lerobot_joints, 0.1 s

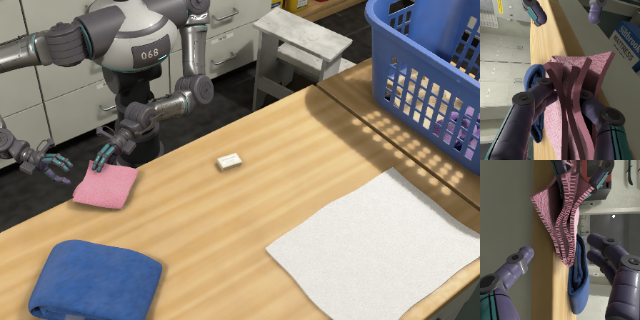R joints 109 130 43 118 -14 -33 -113, 242 -324 18, 85 49 -17, 15 9 98, 44, tips 0 -28 96, 8 27 97, -8 27 96. L joints 34 -14 112 86 -163 -36 15, 278 -258 29, 34 -90 -26, -16 21 -96, 5, tips 0 12 98, 8 -3 99, -8 -6 98. Torso joints 299. Camera 1234 -649 1076, -53 46 -71, 61 79 5
{"right_j1.pos": 109.5, "right_j2.pos": 130.3, "right_j3.pos": 43.4, "right_j4.pos": 118.1, "right_j5.pos": -13.6, "right_j6.pos": -32.6, "right_j7.pos": -112.5, "right_grip.pos": 53, "right_thumb_x.pos": 0.0, "right_thumb_y.pos": -27.8, "right_thumb_z.pos": 96.0, "right_index_x.pos": 7.6, "right_index_y.pos": 27.2, "right_index_z.pos": 96.9, "right_middle_x.pos": -7.6, "right_middle_y.pos": 27.3, "right_middle_z.pos": 96.5, "left_j1.pos": 33.9, "left_j2.pos": -13.9, "left_j3.pos": 112.5, "left_j4.pos": 86.3, "left_j5.pos": -163.4, "left_j6.pos": -35.7, "left_j7.pos": 15.1, "left_grip.pos": 6, "left_thumb_x.pos": 0.0, "left_thumb_y.pos": 12.1, "left_thumb_z.pos": 97.5, "left_index_x.pos": 7.6, "left_index_y.pos": -2.5, "left_index_z.pos": 99.0, "left_middle_x.pos": -7.6, "left_middle_y.pos": -5.6, "left_middle_z.pos": 98.3, "t1.pos": 299.2}

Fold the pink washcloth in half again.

{"right_j1.pos": 109.6, "right_j2.pos": 130.7, "right_j3.pos": 43.1, "right_j4.pos": 118.7, "right_j5.pos": -13.6, "right_j6.pos": -31.5, "right_j7.pos": -112.6, "right_grip.pos": 53, "right_thumb_x.pos": 0.0, "right_thumb_y.pos": -28.0, "right_thumb_z.pos": 96.3, "right_index_x.pos": 7.6, "right_index_y.pos": 27.5, "right_index_z.pos": 96.9, "right_middle_x.pos": -7.6, "right_middle_y.pos": 27.6, "right_middle_z.pos": 96.5, "left_j1.pos": 33.7, "left_j2.pos": -13.9, "left_j3.pos": 112.3, "left_j4.pos": 86.8, "left_j5.pos": -163.9, "left_j6.pos": -36.1, "left_j7.pos": 15.3, "left_grip.pos": 0, "left_thumb_x.pos": 0.0, "left_thumb_y.pos": -7.8, "left_thumb_z.pos": 87.3, "left_index_x.pos": 7.6, "left_index_y.pos": 13.7, "left_index_z.pos": 89.2, "left_middle_x.pos": -7.6, "left_middle_y.pos": 9.5, "left_middle_z.pos": 90.3, "t1.pos": 299.2}
